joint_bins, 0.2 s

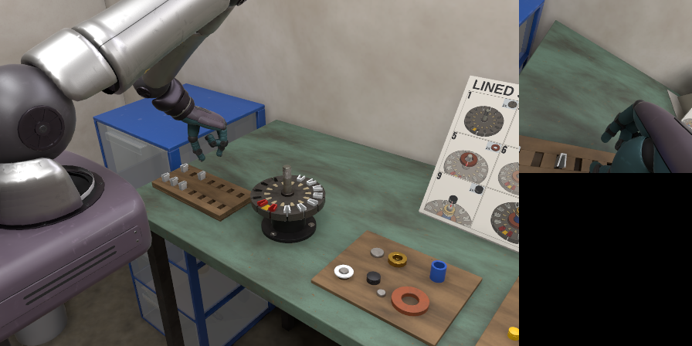R joints 2 71 52 98 69 -68 -55, 533 236 92, 0 -1 -100, 94 -35 0, 16, tips 15 25 125, 15 68 126, 6 44 74, -10 40 66, -22 39 60. Torso joints 827. Base. Camera -128 -538 592, 64 60 -48, 66 -75 -6

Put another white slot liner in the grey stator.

126 132 123 128 112 148 111 43 128 128 128 128 128 128 128 128 128 128 128 128 128 128 128 128 128 128 128
